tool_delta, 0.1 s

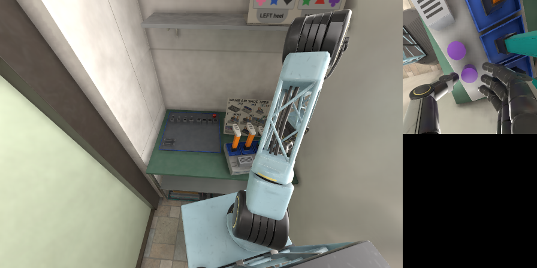R 465 816 494, -4 100 2, 37 0 93, 49, tips 0 -37 176, 30 35 178, 0 36 178, -30 35 178. Base. Camera 950, 0 77 64, 100 0 0

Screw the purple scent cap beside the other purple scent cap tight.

R500500505502500443501t500500500i500500500m500501500r500500500 B500500500
